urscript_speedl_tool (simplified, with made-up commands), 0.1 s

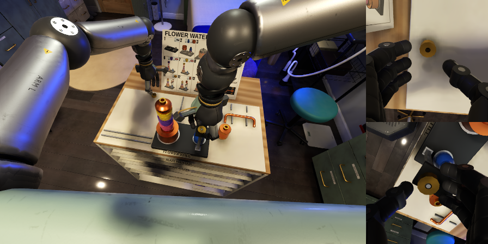R 66 436 246, 0 100 0, -44 0 90, 37, tips 0 -27 145, 23 25 146, 0 28 147, -23 22 146. L -161 581 574, 0 100 0, -12 0 -99, 40, tips 0 30 145, 23 -28 147, 0 -28 146, -23 -28 147. Base. Head 3 58. Camera 1515, 0 85 53, 100 0 0

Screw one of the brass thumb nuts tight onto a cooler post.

right: speedl(in_tool([0.000, 0.000, 0.000, 0.00, 0.00, 0.00]), a=5)
right: rq_move(180)
right: set_thumb([0.000, 0.000, 0.000])
right: set_index([0.000, 0.000, 0.000])
right: set_middle([0.000, 0.000, 0.000])
right: set_ring([0.000, 0.000, 0.000])
left: speedl(in_tool([0.000, 0.000, 0.000, 0.00, 0.00, 0.00]), a=5)
left: rq_move(174)
left: set_thumb([0.000, 0.000, 0.000])
left: set_index([0.000, 0.000, 0.000])
left: set_middle([0.000, 0.000, 0.000])
left: set_ring([0.000, 0.000, 0.000])
set_base([0.000, 0.000, 0.00])
set_head([0.00, 0.00])
